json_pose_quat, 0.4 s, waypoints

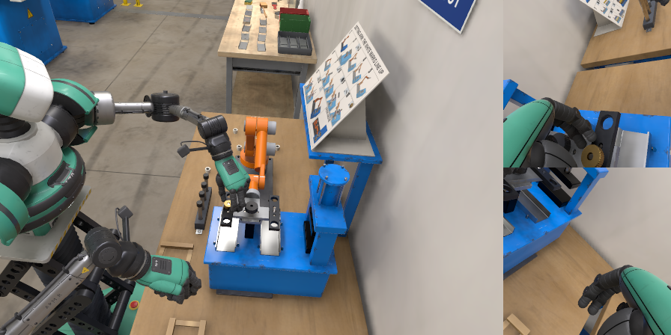R 434 -243 313, 1 1 -100, 98 20 1, 37, tips 15 21 124, 24 73 125, 7 73 126, -10 40 66, -21 39 60. L 523 38 308, -1 0 -100, -67 75 0, 34, tips 15 -23 124, 24 -71 125, 6 -71 125, -10 -40 66, -21 -39 60. Base. Camera 582 -626 1005, 0 77 -64, 100 5 6
{"right": {"position": [0.434, -0.243, 0.313], "rotation": [0.002, 0.632, 0.775, 0.005], "gripper": 0.037, "thumb": [0.015, 0.021, 0.124], "index": [0.024, 0.073, 0.125], "middle": [0.007, 0.073, 0.126], "ring": [-0.010, 0.040, 0.066], "little": [-0.021, 0.039, 0.060]}, "left": {"position": [0.523, 0.038, 0.308], "rotation": [0.005, 0.356, -0.934, 0.001], "gripper": 0.034, "thumb": [0.015, -0.023, 0.124], "index": [0.024, -0.071, 0.125], "middle": [0.006, -0.071, 0.125], "ring": [-0.010, -0.040, 0.066], "little": [-0.021, -0.039, 0.060]}, "base": [0.000, 0.000, 0.000]}

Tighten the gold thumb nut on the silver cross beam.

{"right": {"thumb": [0.015, 0.020, 0.124], "middle": [0.007, 0.074, 0.125], "little": [-0.021, 0.039, 0.059]}, "left": {"position": [0.521, 0.039, 0.307], "gripper": 0.028, "thumb": [0.015, -0.028, 0.124], "index": [0.024, -0.067, 0.125], "middle": [0.006, -0.066, 0.125], "ring": [-0.010, -0.040, 0.065]}}
